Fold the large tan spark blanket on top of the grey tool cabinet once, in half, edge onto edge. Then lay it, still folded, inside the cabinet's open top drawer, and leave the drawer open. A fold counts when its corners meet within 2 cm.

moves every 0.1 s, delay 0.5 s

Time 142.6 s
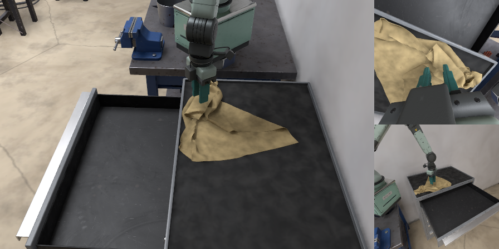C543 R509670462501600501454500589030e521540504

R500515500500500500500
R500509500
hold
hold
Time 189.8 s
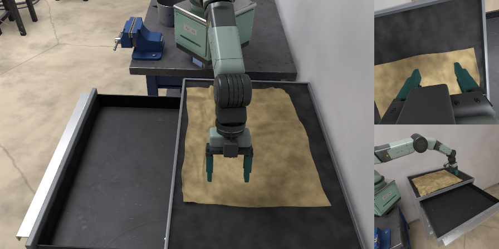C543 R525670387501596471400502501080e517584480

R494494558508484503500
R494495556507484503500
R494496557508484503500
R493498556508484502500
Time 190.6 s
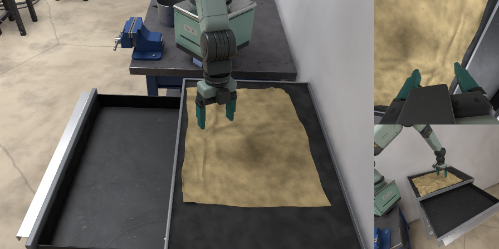C543 R520665433502600491410498456080e506550497

R496511551501496500500
R495512551501496500500
R496511547501496500500
R498507529
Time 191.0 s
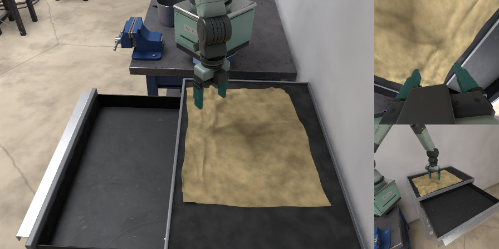C543 R517664453500600499420499440080e503541505

hold
R500500501
hold
R500500500500501500466
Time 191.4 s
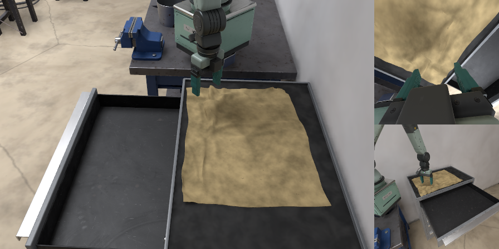C543 R515669477500600500425500434080e504536511

R502503502500507500500
R504505504500514500500
R505506505500518500500
R506506505500519500500
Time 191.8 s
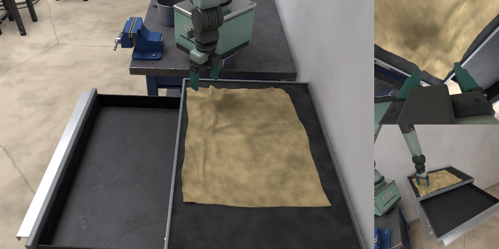C543 R514670484500600500426500433080e506535512

R506506506500519500500
R505506506500519500500
R505506505500519500500
R506507505500519500500
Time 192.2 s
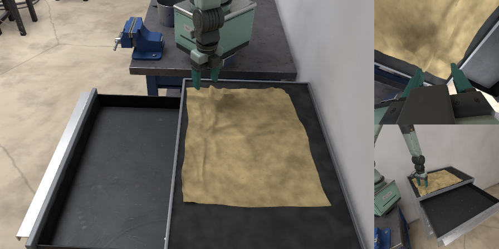C543 R515672485500600500418500443058e508535511

R506507505500518500500
R505506505500518500500
R505508505500518500500
R504510505500515500500
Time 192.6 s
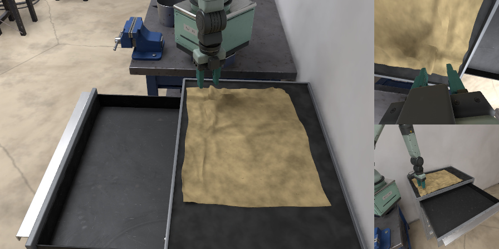C543 R517674488500600500406500467046e513536509

R503515505500509500500
R501518505
R501517503
R500512501
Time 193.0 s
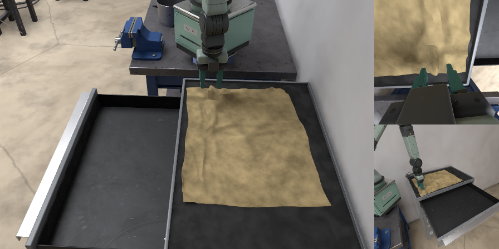C543 R519677490500600500400500493046e517538506

R500506500
hold
hold
R500503500
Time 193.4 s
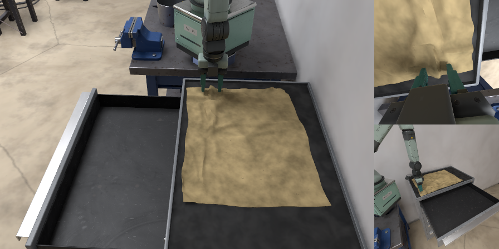C543 R520683492500600500400500505046e521543502

hold
R500503500500500500526
R501503500
R502503499
R503503499
hold
R502503500
R503503500
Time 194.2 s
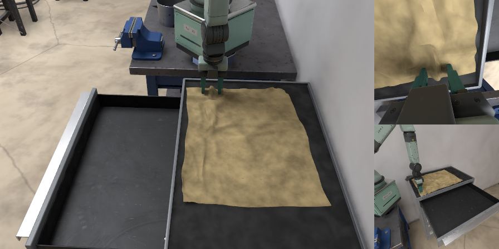C543 R520685492500600501400500505046e521545500

hold
R503501500
R502496500
R504487500
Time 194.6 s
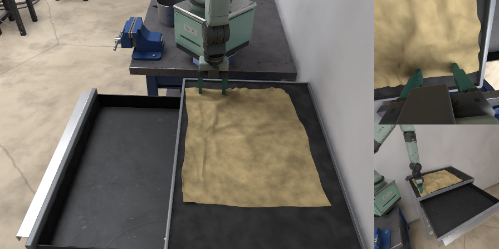C543 R521685492500600501400500505071e522545500

R510474498
R521468496
R535476494
R545487493
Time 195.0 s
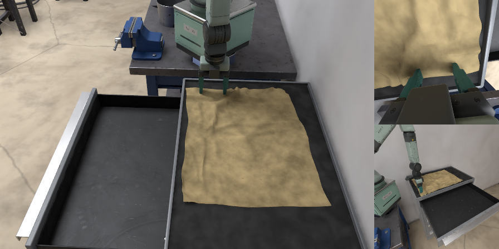C543 R522685492500600501400500505072e522545500

R552494491
R553497490
R554498490
R553498491
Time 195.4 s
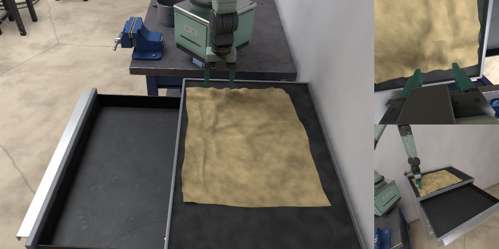C543 R526676491500600500400500505072e524537507

R555498492
R555498492
R555498491
R546497492
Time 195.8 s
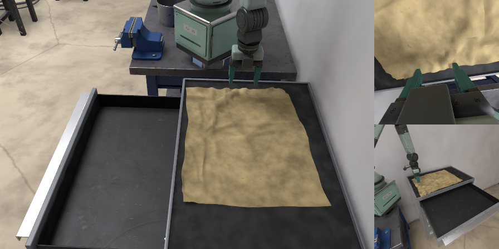C543 R549672487500600500400500505072e538536511

R526498496
hold
hold
R500500500
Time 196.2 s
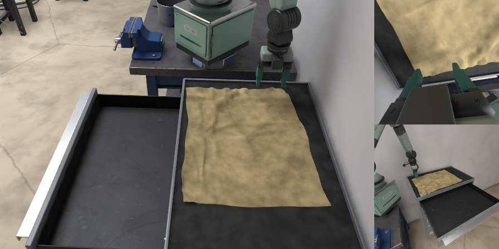C543 R572672484500600501400500505072e552539514

R500501500500497500460
R500502502500490500460
R500504505500483500460
R500504506500480500460e494501495
R500505506500480500470
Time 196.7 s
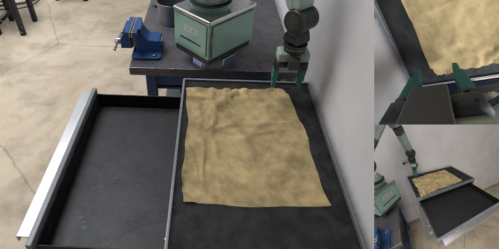C543 R581671483500600501400500505072e558541515

R500504505500480500500
R500505506500480500500
R501505505500480500500
R501505505500480500500
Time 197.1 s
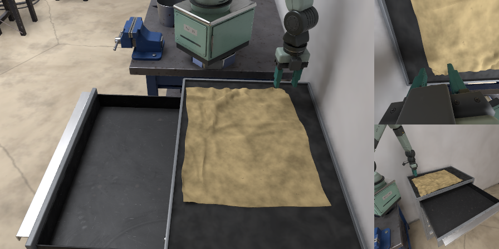C543 R581672484500600501400500492050e558541514

R500504505500480500500
R500504506500480500500
R500504506500480500500
R501506505500481500500
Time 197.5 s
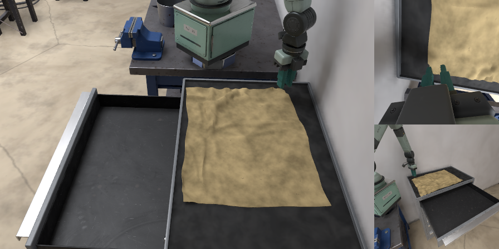C543 R581674486500600500408500460020e556542512

R501509506500484500500
R500513506500488500500
R499517505500494500500
R500518503
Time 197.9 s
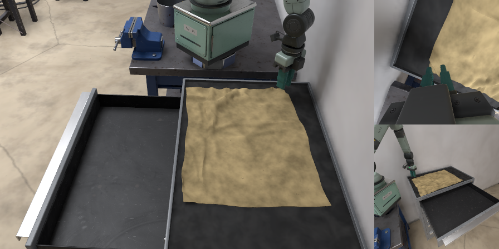C543 R582676488500600500423500436020e556543511

R500516502500500500500
R500511501
R500506500
R500503500
